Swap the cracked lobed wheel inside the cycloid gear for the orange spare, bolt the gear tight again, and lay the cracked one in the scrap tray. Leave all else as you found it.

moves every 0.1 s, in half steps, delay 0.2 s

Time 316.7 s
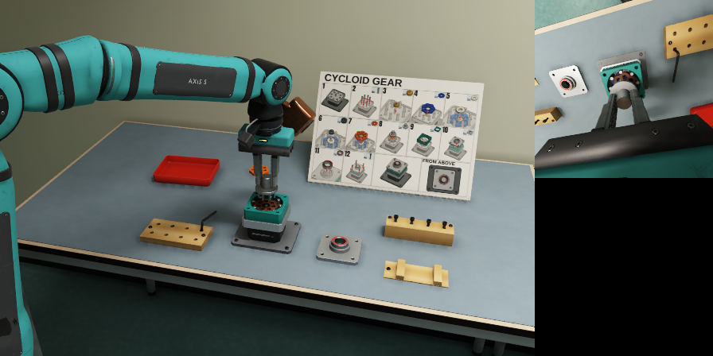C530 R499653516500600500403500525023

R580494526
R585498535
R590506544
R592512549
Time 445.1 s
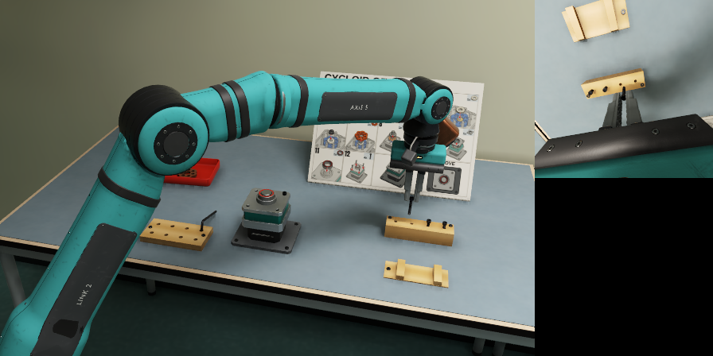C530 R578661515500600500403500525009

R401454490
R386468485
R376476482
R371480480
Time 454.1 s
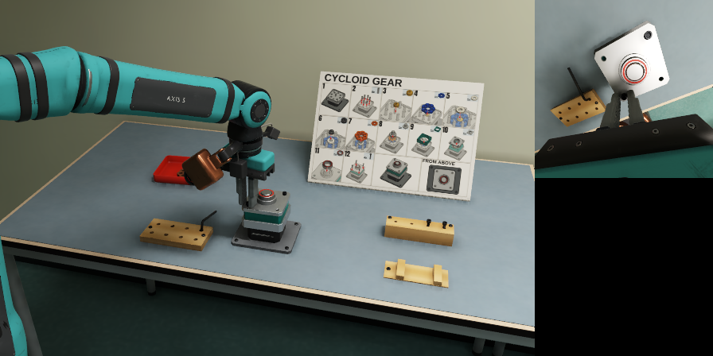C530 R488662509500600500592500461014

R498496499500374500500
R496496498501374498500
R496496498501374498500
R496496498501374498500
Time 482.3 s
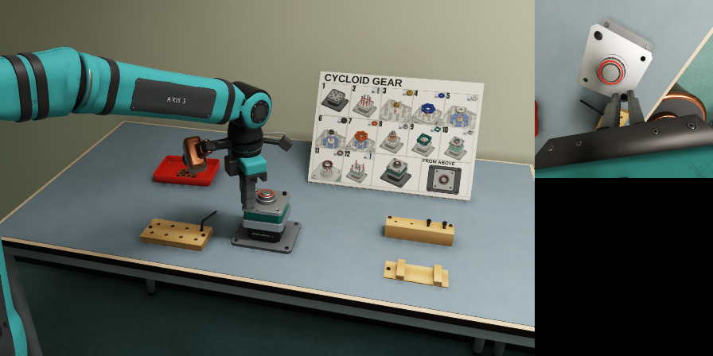C530 R488663509500600500545500411014

R498498499500500500500
hold
hold
R498498499500508500500
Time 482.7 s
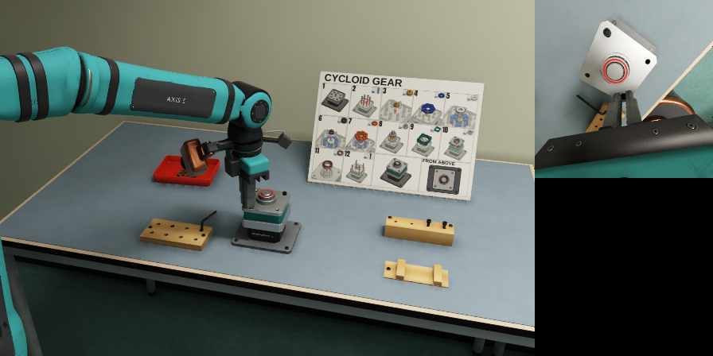C530 R488663509500600500551500414009

R498498499500544500500
R498498499500584500500
R498498499500616500500
R498498499500628500500
R498498499501630498500
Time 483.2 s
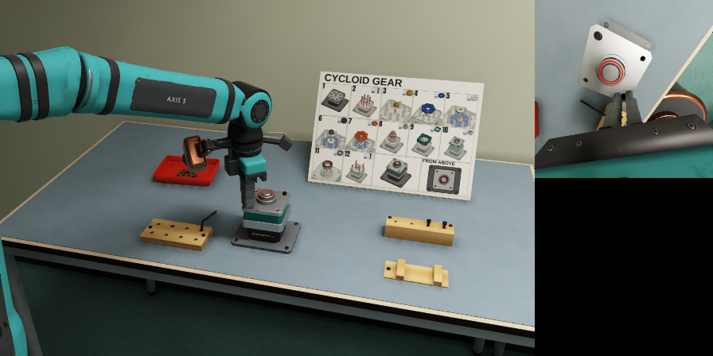C530 R488663509500600500532500405009

R498498499501632498500
R498498499501632498500
R498498499500632500500
R498498499500632500500
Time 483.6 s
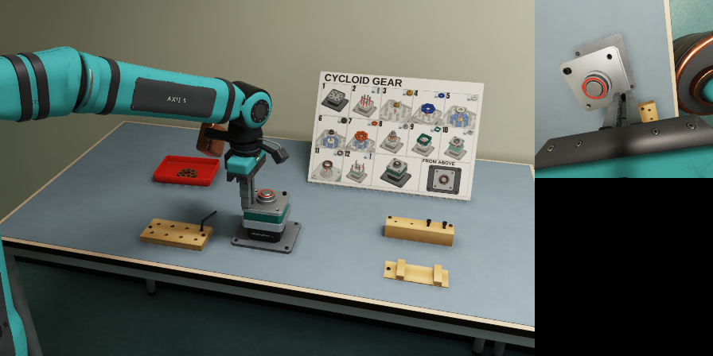C530 R488663510500600500458500409009

R499498497501632498500
R497498497501632498500
R497498497501632498500
R497498497500632500500
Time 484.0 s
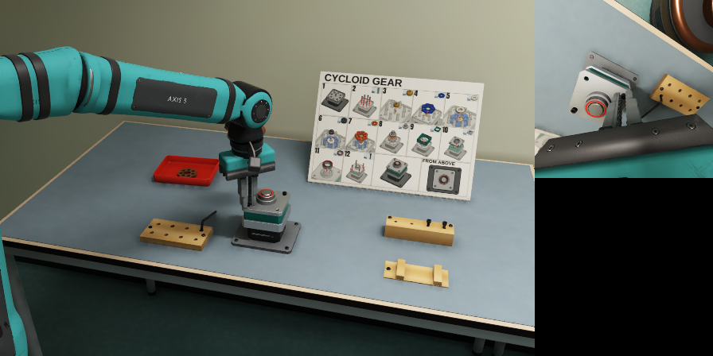C530 R488663510499600500406499465009

R497498497498632499500
R497498497498632499500
R497498497498632499500
R496498498498632499500
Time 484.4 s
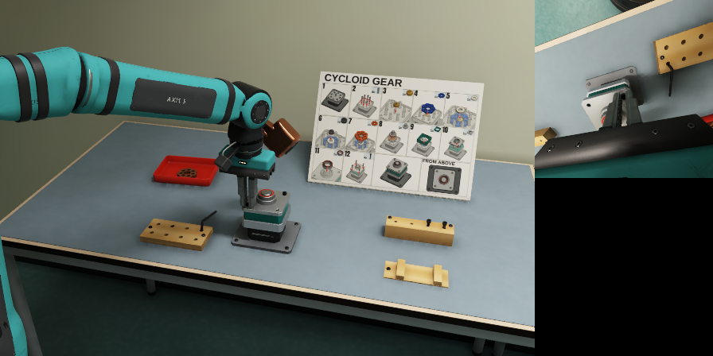C530 R488663510500600501409499541009

R496498498500632500500
R496498498500632500500
R496498498499632502500
R496498498499632502500
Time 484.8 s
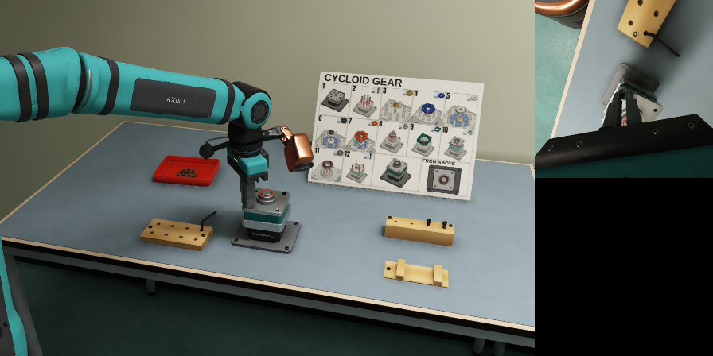C530 R488663510500600500464500593009

R496498498499632502500
R496498498499632502500
R496498498499632502500
R496498498499632502500
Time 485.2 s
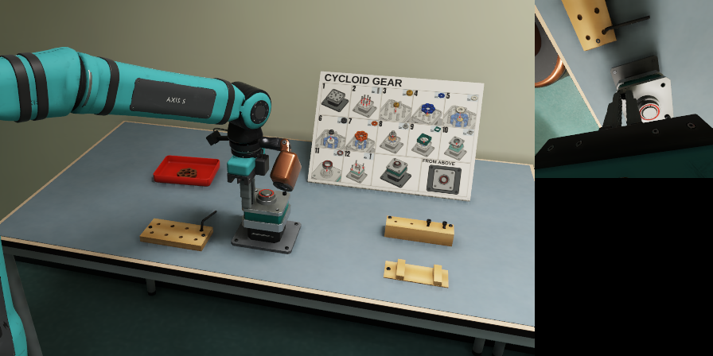C530 R488663510500600500540499592009

R496498498500632500500
R496498498500632500500
R496498498499632502500
R496498498499632502500
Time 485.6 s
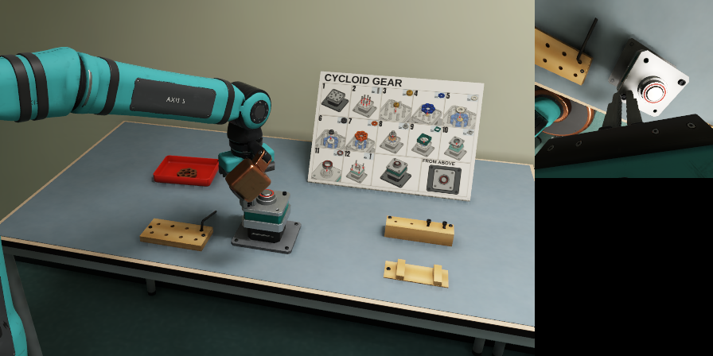C530 R488663510500600500593500537009

R496498498499626502500
R496498498500590500500
R496498498502548501500
hold
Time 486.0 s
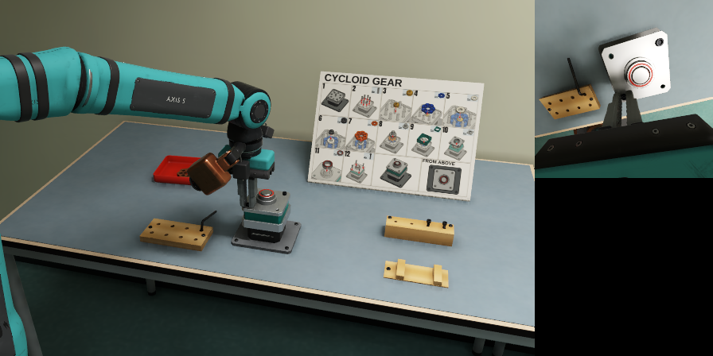C530 R488663510501600500593499462010

hold
hold
R496498498499500502500
hold
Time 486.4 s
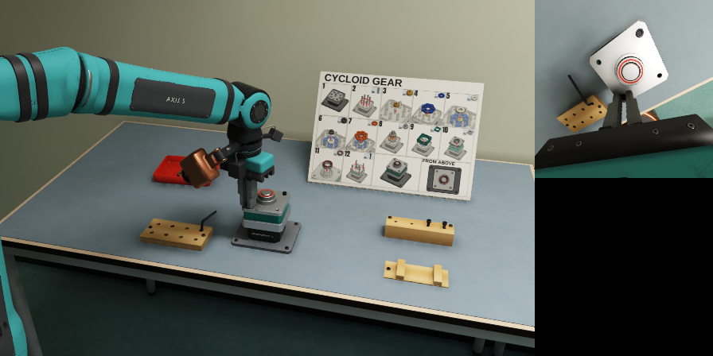C530 R488663510501600500582500443009

hold
hold
R496498498500498500514
R496498498500498500505
hold
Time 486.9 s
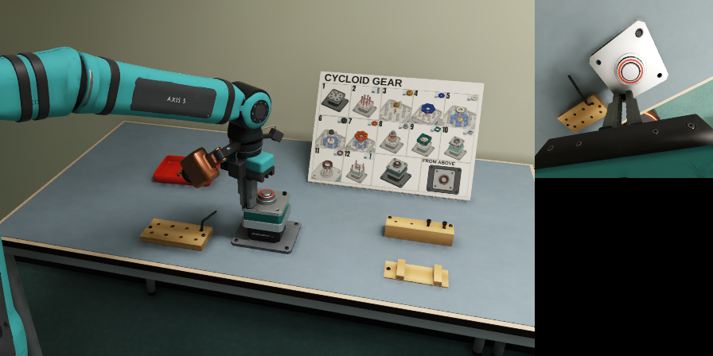C530 R488663510500600500582500443009

hold
R498498499500478500500
R499496497500438500500
R499496497500402500500
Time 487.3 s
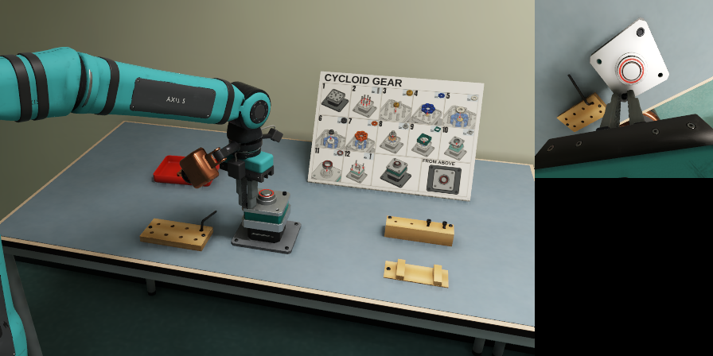C530 R488663510500600500583500444014

R499496497500382500500
R498498499500376500500
R498498499500374500500
R498498499500374500500
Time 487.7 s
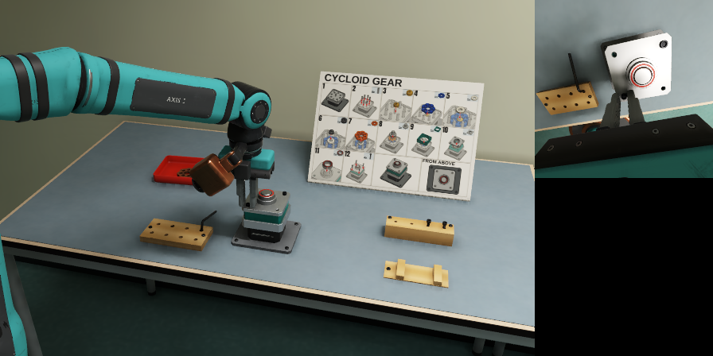C530 R488663509500600500599500486014

R499498497500374500500
R499498497501374498500
R499496497501374498500
R496496498501374498500
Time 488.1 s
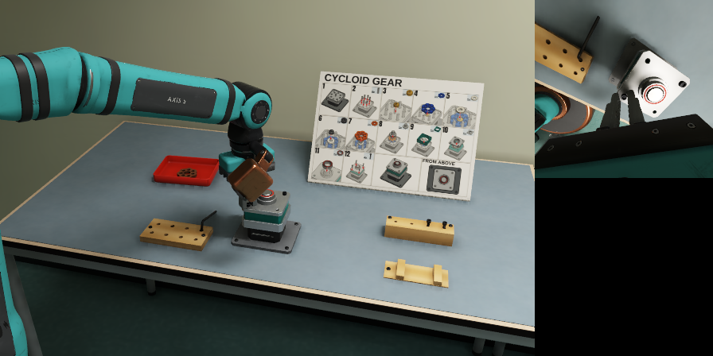C530 R488663510500600500582501557014

R496496498500374500500
R496498498500374500500
R498498499500374500500
R498498499502396501500
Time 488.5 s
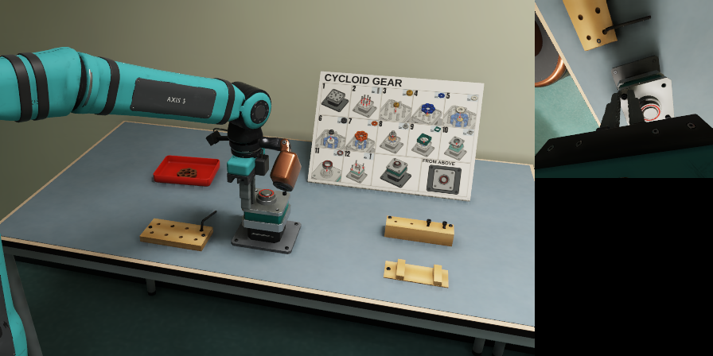C530 R488663510500600500522500598014

R498498499502436501500
hold
hold
R498498499501500498500
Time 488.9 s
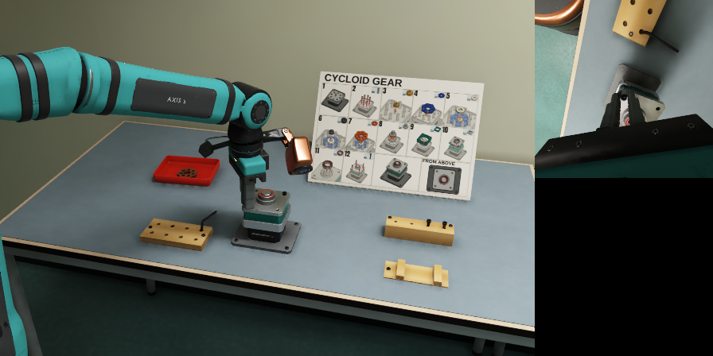C530 R488663510499600500461500592014

hold
hold
R499492497500498500504
R499484497500492500503
